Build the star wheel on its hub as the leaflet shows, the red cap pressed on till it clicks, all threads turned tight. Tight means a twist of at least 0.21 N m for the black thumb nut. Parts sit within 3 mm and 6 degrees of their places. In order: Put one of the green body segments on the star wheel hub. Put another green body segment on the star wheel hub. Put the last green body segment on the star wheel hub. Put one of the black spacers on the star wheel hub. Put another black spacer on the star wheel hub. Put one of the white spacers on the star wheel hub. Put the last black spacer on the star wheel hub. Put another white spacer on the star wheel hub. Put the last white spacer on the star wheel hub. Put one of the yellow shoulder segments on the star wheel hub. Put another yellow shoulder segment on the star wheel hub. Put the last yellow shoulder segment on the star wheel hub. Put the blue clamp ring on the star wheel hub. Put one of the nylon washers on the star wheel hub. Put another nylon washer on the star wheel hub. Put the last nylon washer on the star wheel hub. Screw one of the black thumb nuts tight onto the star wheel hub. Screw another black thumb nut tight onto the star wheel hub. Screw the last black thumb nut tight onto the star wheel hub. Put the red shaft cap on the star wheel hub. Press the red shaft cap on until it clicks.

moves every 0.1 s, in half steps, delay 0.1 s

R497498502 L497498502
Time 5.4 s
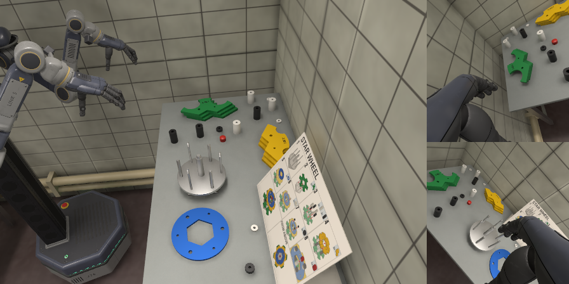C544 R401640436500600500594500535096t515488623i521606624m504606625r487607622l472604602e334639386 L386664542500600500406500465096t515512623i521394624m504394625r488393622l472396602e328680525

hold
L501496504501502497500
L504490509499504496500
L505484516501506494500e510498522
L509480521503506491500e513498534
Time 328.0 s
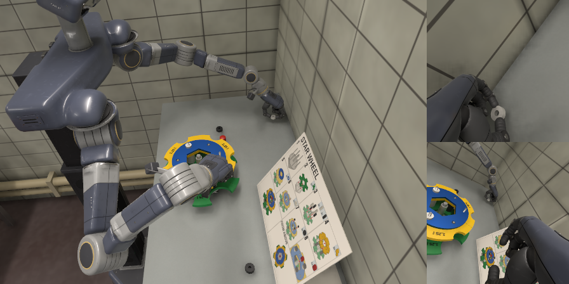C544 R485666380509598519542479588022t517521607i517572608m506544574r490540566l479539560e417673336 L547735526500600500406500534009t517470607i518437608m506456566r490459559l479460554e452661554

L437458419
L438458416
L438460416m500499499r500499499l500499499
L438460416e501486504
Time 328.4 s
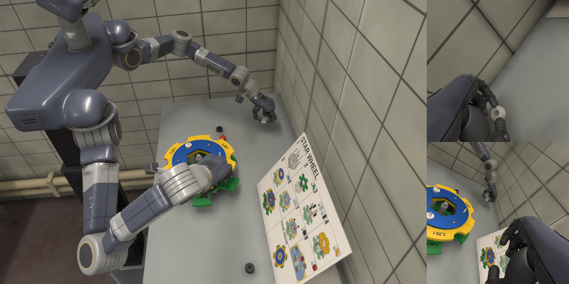C544 R485666380509598519542479588022t517521607i517572608m506544574r490540566l479539560e417673336 L534726508501600501406500534009t517470607i518437608m506456563r490459557l478459552e448653561

L436458418e506490498
L436458418r499498499e510498493
L438460416e516504487
L439460418e522502483
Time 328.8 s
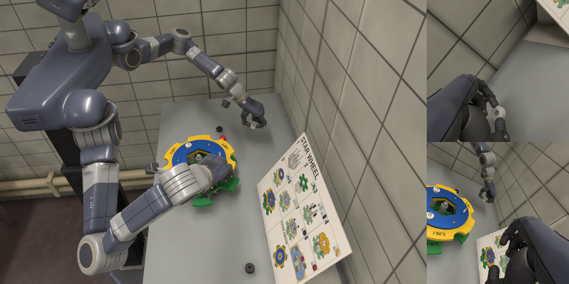C544 R485666380509598519542479588022t517521607i517572608m506544574r490540566l479539560e417673336 L521717490500600500406500534009t517470607i518437608m506455563r490457556l478459551e449651562

L439460418e530500476
L439460418e537500469
L439460418e543500460
L437460419e547498452
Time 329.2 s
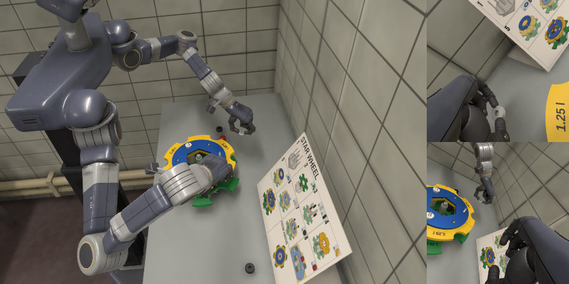C544 R485666380509598519542479588022t517521607i517572608m506544574r490540566l479539560e417673336 L508708472500600500406500533009t517470607i518437608m506455563r490457556l478458551e455652557

L437460419e551498443
L437460419e554494433
L442464423500502500500
L447472430
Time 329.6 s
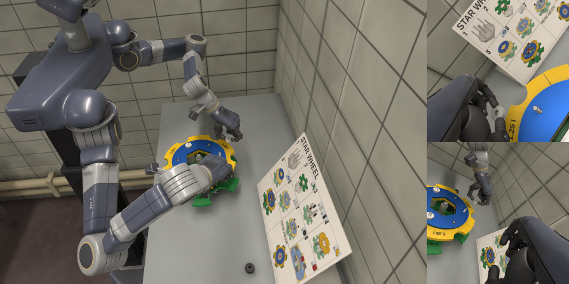C544 R485666380509598519542479588022t517521607i517572608m506544574r490540566l479539560e417673336 L495699454500600500406500534009t517470607i518437608m506455563r490457556l478458551e466651544

L459492448
L475518473
L490526492
hold
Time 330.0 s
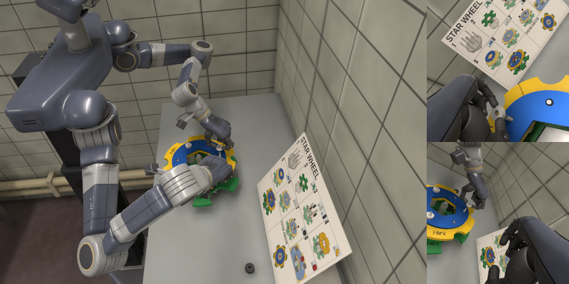C544 R485666379509598519542479588022t517521607i517572608m506544574r490540566l479539560e417673336 L487700444500600501406500534009t517470607i518437608m506455563r490457556l478458551e472652532

hold
hold
hold
L497510502499500503500e499498503
L498520504498500504500
